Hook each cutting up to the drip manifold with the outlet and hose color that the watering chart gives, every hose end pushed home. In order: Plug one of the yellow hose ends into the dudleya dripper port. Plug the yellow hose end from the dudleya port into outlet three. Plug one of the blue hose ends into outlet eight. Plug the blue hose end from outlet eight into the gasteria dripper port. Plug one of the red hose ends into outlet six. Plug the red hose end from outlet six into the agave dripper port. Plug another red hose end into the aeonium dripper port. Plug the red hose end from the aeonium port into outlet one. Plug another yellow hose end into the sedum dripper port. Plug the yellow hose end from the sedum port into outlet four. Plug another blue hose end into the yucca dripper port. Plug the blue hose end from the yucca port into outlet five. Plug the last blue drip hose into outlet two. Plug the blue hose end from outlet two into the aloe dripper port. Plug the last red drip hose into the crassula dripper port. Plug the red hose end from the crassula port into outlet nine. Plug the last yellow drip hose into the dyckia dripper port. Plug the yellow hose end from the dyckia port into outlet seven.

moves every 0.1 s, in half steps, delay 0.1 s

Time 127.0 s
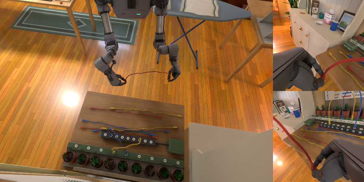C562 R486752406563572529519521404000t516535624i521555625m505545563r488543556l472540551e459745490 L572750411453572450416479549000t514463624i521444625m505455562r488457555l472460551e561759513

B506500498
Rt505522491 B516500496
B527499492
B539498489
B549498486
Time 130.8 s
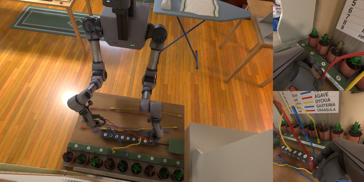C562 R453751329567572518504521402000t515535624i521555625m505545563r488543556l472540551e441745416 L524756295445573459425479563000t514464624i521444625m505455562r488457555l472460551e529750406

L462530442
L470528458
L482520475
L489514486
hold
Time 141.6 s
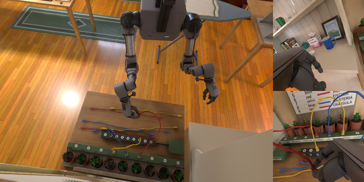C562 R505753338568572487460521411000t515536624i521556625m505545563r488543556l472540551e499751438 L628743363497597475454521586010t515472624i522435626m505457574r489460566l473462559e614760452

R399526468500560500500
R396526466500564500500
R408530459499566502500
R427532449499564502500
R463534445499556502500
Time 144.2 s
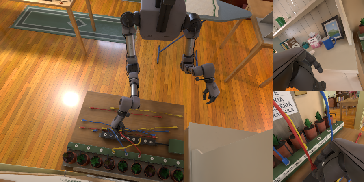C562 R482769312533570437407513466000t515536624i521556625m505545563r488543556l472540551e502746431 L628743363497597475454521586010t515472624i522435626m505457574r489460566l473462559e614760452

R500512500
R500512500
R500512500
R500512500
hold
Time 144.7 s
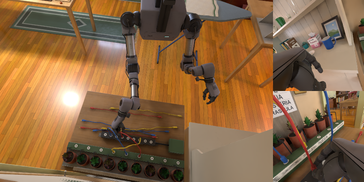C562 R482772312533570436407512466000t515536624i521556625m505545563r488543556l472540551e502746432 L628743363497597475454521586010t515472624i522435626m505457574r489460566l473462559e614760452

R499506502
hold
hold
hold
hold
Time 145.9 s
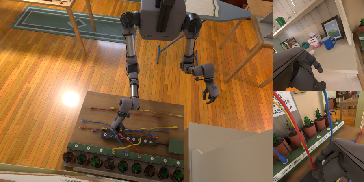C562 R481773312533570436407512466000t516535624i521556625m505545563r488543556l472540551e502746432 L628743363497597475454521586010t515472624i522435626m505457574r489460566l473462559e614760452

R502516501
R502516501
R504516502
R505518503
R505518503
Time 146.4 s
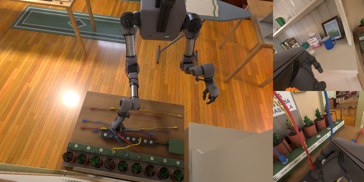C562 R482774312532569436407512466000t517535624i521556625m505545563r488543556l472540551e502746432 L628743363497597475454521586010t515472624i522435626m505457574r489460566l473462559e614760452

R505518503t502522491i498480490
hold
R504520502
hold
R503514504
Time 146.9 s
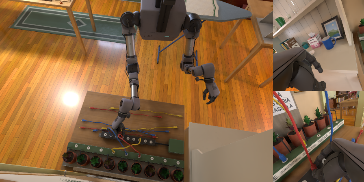C562 R482775312532570436407512466000t515536624i521556625m505545563r488543556l472540551e502746432 L628743363497597475454521586010t515472624i522435626m505457574r489460566l473462559e614760452

R503516504
hold
R504518502
hold
hold
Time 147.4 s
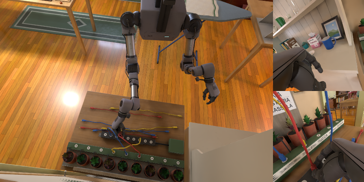C562 R482775312532569436407512466000t515535624i521555625m505545563r488543556l472540551e502746432 L628743363497597475454521586010t515472624i522435626m505457574r489460566l473462559e614760452

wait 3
R503516504t503521492i498482492
R503512504t501510497i499491497
R504510502t500499500i500499500
R504510502i500500499
R503506504t500499500i500500499
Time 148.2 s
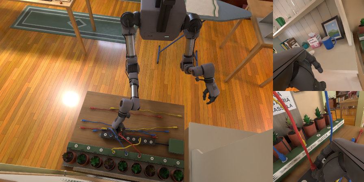C562 R482775312533570436407512466002t515534624i521557626m505545563r488543556l472540551e502746432 L628743363497597475454521586010t515472624i522435626m505457574r489460566l473462559e614760452

R498492512i500500499
R492480528t500498500i500500499
R488468545t500495500i500504500m500500501r500500501l500500501
R484460557i501506500m500499505r500499505l500499504
R485456560i501505501m500500506l500499504
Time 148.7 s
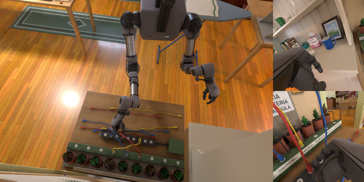C562 R481772318532570436407512466005t515532624i522559625m505545563r488543556l472540551e503749436 L628743363497597475454521586010t515472624i522435626m505457574r489460566l473462559e614760452

R484458557m500500506r500499505l500499505
R487466547m500500505r500499505l500499504
R491480531m500499505r500499505l500499504
R496488516i500501500
Rr500499502
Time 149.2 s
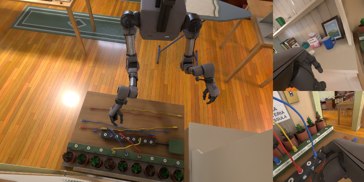C562 R477762331533570436407512466010t515529624i522564626m505544573r489541565l473538559e502755446 L628743363497597475454521586010t515472624i522435626m505457574r489460566l473462559e614760452

hold
hold
B498497499
B491490495
B480480491
B470470486
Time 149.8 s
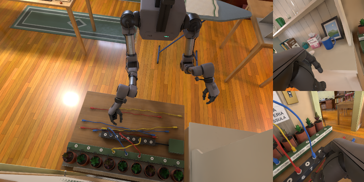C562 R474762334532570436407512467011t515529624i522565626m505544574r489540566l473538560e498755450 L625742364497597475455521587010t515472624i522435626m505457574r489460566l473462559e610760455

B463463482
B458458479
B456456479
B457458480
B461463482
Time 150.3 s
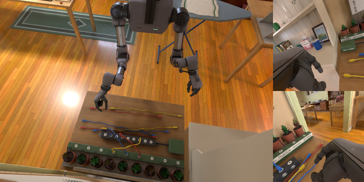C562 R443762363528570434404512473011t515529624i522565626m505544574r489540566l473538560e475755477 L596743382495597475461521590010t515472624i522435626m505457574r489460566l473462559e587760474

B468469485
B477477489
B488487494
hold
hold
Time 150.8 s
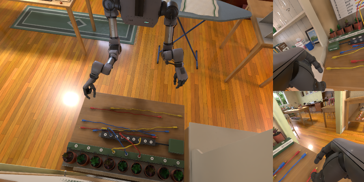C562 R425762381525570433403512477011t515529624i522565626m505544574r489540566l473538560e465755491 L579743394494597475465521591010t515472624i522435626m505457574r489460566l473462559e576760484

hold
hold
hold
hold
hold
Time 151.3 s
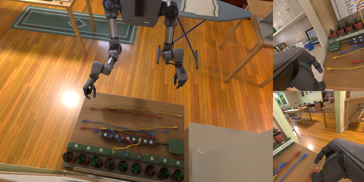C562 R426762380525570433403512477011t515529624i522565626m505544574r489540566l473538560e465755490 L580743393494597475465521591010t515472624i522435626m505457574r489460566l473462559e577760483

hold
hold
R500500496506494510500 L493502487501502494500
R499498488512488520500 L485506472502504488500
R498496478520480531500 L474510455501506480500
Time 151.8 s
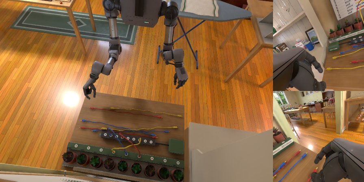C562 R426762380523573436404508475011t515529624i522565626m505544574r489540566l473538560e465754488 L580743392497597476467522592010t515472624i522435626m505457574r489460566l473462559e572759481

R498496474524474540500 L466514444502510474500
R500500470530468547500 L458518433503512468500
R501502471531466552500 L453518426504512466500
R503506472533466553500 L449518424502512465500
R505512478533466553500 L449520424503512463500
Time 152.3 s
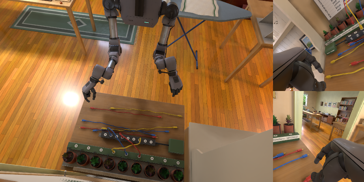C562 R425763374506591458414483452011t515529624i522565626m505544574r489540566l473538560e466749481 L571747377517596478480525595010t515472624i522435626m505457574r489460566l473462559e555755474

R506518480535466554500 L449528424504514462500
R504520484533466553500 L450534427504514462500
R507524486533464553500 L454550436502516461500
R506528488533464553500 L461564446502516461500
R506530492531466552500 L469570464502514465500
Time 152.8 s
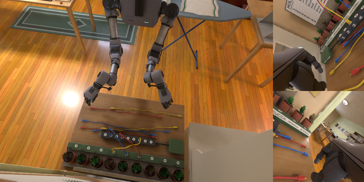C562 R425768370463592486452468418011t515529624i522565626m505544574r489540566l473538560e469744475 L559756356549584478503523597010t515472624i522435626m505457574r489460566l473462559e543746465

R506532492531466552500 L475570474502512470500
R505530494530470547500 L478568482502510474500
R504524493524474540500 L481562485500508478500
R503516495517480529500 L483548489499506484500
R501514498512486520500 L488534494501506489500
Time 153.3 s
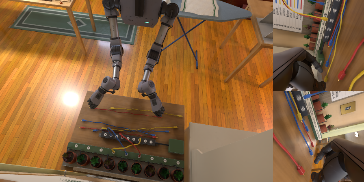C562 R425774368433573493486478403011t515529624i522565626m505544574r489540566l473538560e470744475 L553771350566571475516519597010t515472624i522435626m505457574r489460566l473462559e543745464

R500508500506494510500 L493518496501504494500
R498502499503498504500 L498506499
hold
R500500500
hold
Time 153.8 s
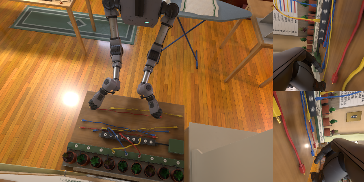C562 R425775368426567493494483402011t515529624i522565626m505544574r489540566l473538560e470744475 L551775349569567474520517597010t515472624i522435626m505457574r489460566l473462559e543744463

hold
hold
R503500499
hold
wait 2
R500512500498498499500 L497512501500498500500
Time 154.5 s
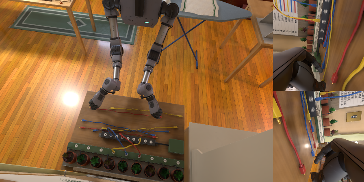C562 R425775368426567493494483402011t515529624i522565626m505544574r489540566l473538560e470744475 L551776349569567474520517597010t515472624i522435626m505457574r489460566l473462559e543744463

R500526500498496499500 L495524504499496502500
R500532500 L497528505
R498530499 L498528504500498500500
R498524499 L500524500
R500518500 L499518497
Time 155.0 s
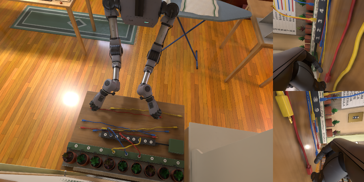C562 R425781368427567491496482402011t515529624i522565626m505544574r489540566l473538560e468744475 L551781350570567475518517597010t515472624i522435626m505457574r489460566l473462559e543744462

R500510500
R500504500 L500504500
hold
hold
Rt500501500i500498500 L502500501t500498500i500502500
R500502500t500504500i500495500 L503500499t500495500i499506500
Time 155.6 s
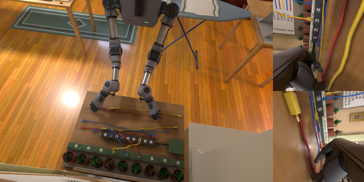C562 R425784368427567491496482402011t515529624i522565626m505544574r489540566l473538560e468744475 L551784350570567475517517597010t515472624i522435626m505457574r489460566l473462559e544744462

R498502499
Rt500503500i500495500 Lt500496500i499506500
Rt500503500i500495500 Lt500496500i499506500
Rt500503500i500495500 Lt500496500i499506500
R500496500i500494500 L500498500t501496499i500506498
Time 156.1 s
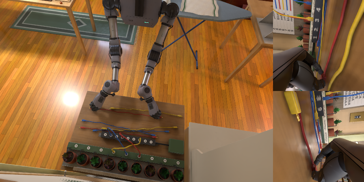C562 R425784367427567491496482402003t515533624i521559626m505544574r489540566l473538560e467744475 L551784350570567475517517597002t515467624i521442626m505457574r489460566l473462559e544744462

R500494500t500504499i499494498 L500494500t502488496i499513494m500500498r500499498l500500498
Rt501512496i499487494m500500498r500500497l500500498 Lt503479492i499520490m500500497r500500497
R500498500t502521492i498480490m500500497 Lt503477491i498521490m500500497r500500497l500500497
Rt503522491i498480490m500500497r500500497l500500497 Lt504477491i498522490m500500497r500500497
Rt504522492i498479490m500500497r500500497 Lm500500497r500500497l500500498
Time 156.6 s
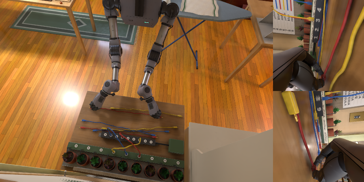C562 R425783367427567491496482402000t513535624i521555625m505544571r489540564l473538558e468744475 L551783350570567475517517597000t512464624i521445625m505457571r489460563l473462557e544744462

R500500500t506521492m500500497r500500497l500500498 Lt507478492i498522489m500500497r500500497l500500498
R500496500m500500497r500500497l500500498 L502496501m500500497r500499497l500500498
R496482498501500498500t507521492m500500497r500500497l500500498 L504478500499498502500
R494466495502500496500 L510460503499496506500m500500497r500499497l500499498
R498456495500502487500t507521492m500500497r500501498l500501498 L514454507498492517500
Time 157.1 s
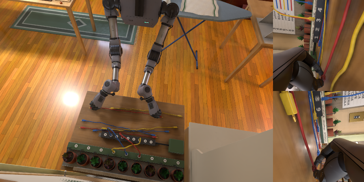C562 R425781367427568491496483402000t512536623i521555625m505544567r489540559l473538554e468744475 L552780350569568476516518597000t512464624i521446625m505457567r488459558l473462554e543744463

R506458501501504476500 L519462512495486527500t508478491m500500497r500499498l500499498
R514468507502504470500 L520472517495484531500
R520476510503504468500t507521492m500501498r500501499l500501498 L520476517494482533500
R528476512502504461500 L518476518495482536500m500498499r500499500l500499499
R536472517503504454500 L516474522496480538500
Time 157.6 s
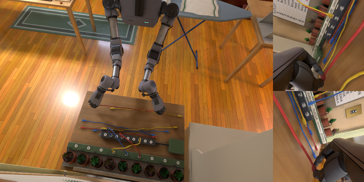C562 R429772369446584494489486402000t513536623i521555625m505545564r488541557l472539552e471743473 L555772354552583480498524597000t512464624i521445626m505456563r488458556l473461552e544747466

R546466524503506445500t508521492r500501499l500501499 L519470528494474546500
R555464529504506439500 L523466534491470556500
R560462531505506435500 L524462540490466562500
R560466531506506436500 L524462541491466565500
R561464534505508433500 L523464543492466568500
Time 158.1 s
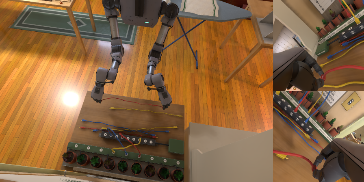C562 R444764376495600498480497402000t514535624i521555625m505545563r488542556l472540551e471743473 L559763363511598481462522590000t512464624i521445626m505455563r488457556l472460551e549751470

R562466537505508433500 L523464543492466568500
R560470536506508436500 L522466541492466563500t509478492l500499500
R559470535505508437500 L522468541492466563500
R551476531505506446500 L517474536493470557500
R545482526505504455500 L514478534493474548500
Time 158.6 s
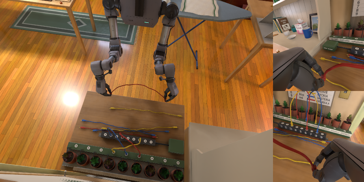C562 R463754385550587500477514404000t514535624i521555625m505545563r488542556l472540551e467747478 L563754373461586467430495572000t514465624i521445626m505455563r488457556l472459551e562757476

R535488520504504466500 L509484525494480537500
R524492515502504474500 L505488516497488528500
R514496507501502485500 L503492508499494515500
hold
hold
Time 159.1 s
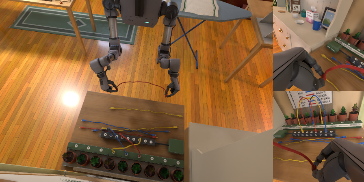C562 R471751389569573501479521405000t514535624i521555625m505545563r488542556l472540551e466749481 L564750378445572458425479562000t514465624i521446625m505455563r488457556l472459551e568759480

hold
R500500500
hold
Rt508522491
hold
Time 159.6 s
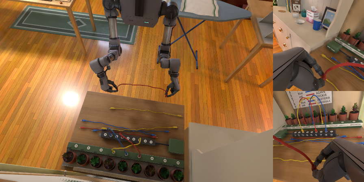C562 R471751389569572501479521405000t514535624i521555625m505545563r488542556l472540551e466749481 L564750378445572458425479562000t514465624i521446625m505455563r488457556l472459551e568759480

hold
hold
hold
hold
hold
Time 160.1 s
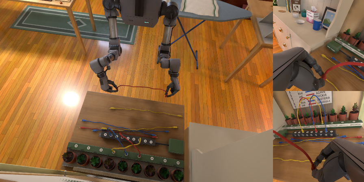C562 R471751389569572501479521405000t516535624i521555625m505545563r488542556l472540551e466749481 L564750378445572458425479562000t514465624i521446625m505455563r488457556l472459551e568759480

hold
hold
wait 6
B504501500
B513501500
B526502500
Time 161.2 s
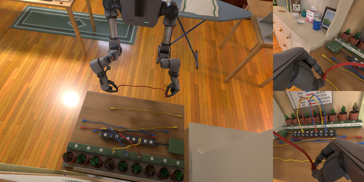C562 R471752388569572501479521405000t516535624i521555625m505545563r488542556l472540551e466749479 L564750377445573458425479562000t514465624i521446625m505455563r488457556l472459551e568759478

Rt505522491 B539503500
B550505501
B557505501
Lt508476490 B562506501
B565506500
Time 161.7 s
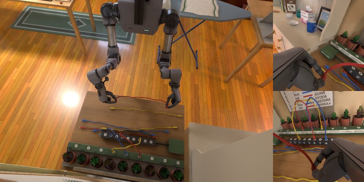C562 R469751364569572501479521405000t515535624i521555625m505545563r488542556l472540551e465749459 L562750353445572458425479562000t514465624i521446625m505455563r488457556l472459551e567759459

B564506500
B558505500
B553504501
B542503501
L501502503 B530503500
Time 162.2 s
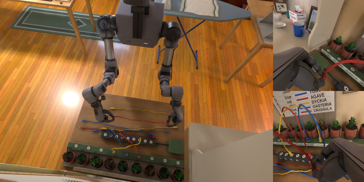C562 R467751332569572501479521404000t515535624i521555625m505545563r488542556l472540551e462749427 L560750321445572458424479562000t515465624i521445626m505455563r488457556l472459551e564759426

B518502500
hold
hold
hold
hold
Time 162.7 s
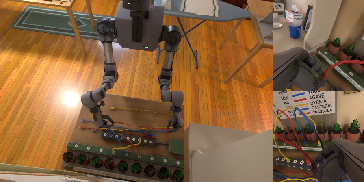C562 R466751326569572501479521405000t515535624i521555625m505545563r488542556l472540551e461749418 L560750315445573458424479562000t515465624i521445626m505455563r488457556l472459551e564759417

hold
hold
hold
hold
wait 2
Lt506477490
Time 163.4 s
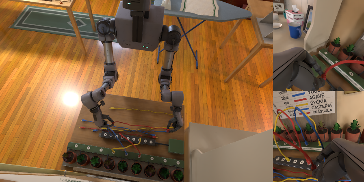C562 R467751326569572501479521405000t515535624i521555625m505545563r488542556l472540551e461749418 L560750315445572458424479562000t515465624i521445626m505455563r488457556l472459551e564759418

hold
hold
L489504483
L475510465
L462514442
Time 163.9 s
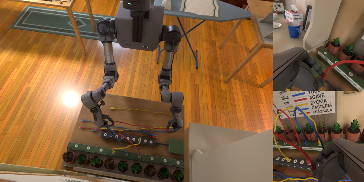C562 R467751326569572501479521405000t515535624i521555625m505545563r488542556l472540551e461749418 L558751312445572458424479562000t515465624i521445626m505455563r488457556l472459551e561758415

L454518429
L449520420
L445524415
L448528421
L453532430
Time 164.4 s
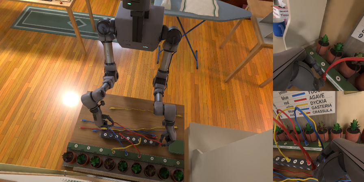C562 R467751326569572501479521405000t515535624i521555625m505545563r488542556l472540551e462749418 L546756293445573459425479562000t515465624i521445626m505455563r488457556l472459551e552751405

L463532445
L472528458
L483520473
L491512486
L498506495
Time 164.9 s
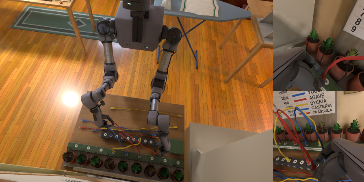C562 R467751326569572501479521405000t515535624i521555625m505545563r488542556l472540551e461749418 L538763281445573458425479562000t515465624i521445626m505455563r488457556l472459551e547744396

hold
hold
hold
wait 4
Lt505477491
hold
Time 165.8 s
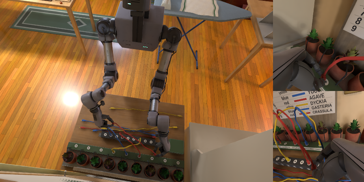C562 R467751326569572501479521405000t515535624i521555625m505545563r488542556l472540551e461749418 L538763281445572458424479562000t515465624i521445626m505455563r488457556l472459551e547744396

hold
hold
hold
L489502490496500495500
L483506480493500492500
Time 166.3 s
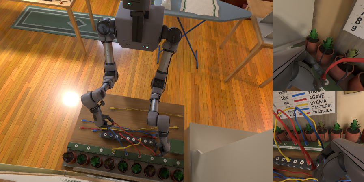C562 R467751326569572501479521405000t515535624i521555625m505545563r488542556l472540551e461749418 L537764280446573457424481562000t514465624i521445626m505455563r488457556l472459551e546744396

L482508479493500492500
L488510485495500493500
L495510493
L498508499
L500510500
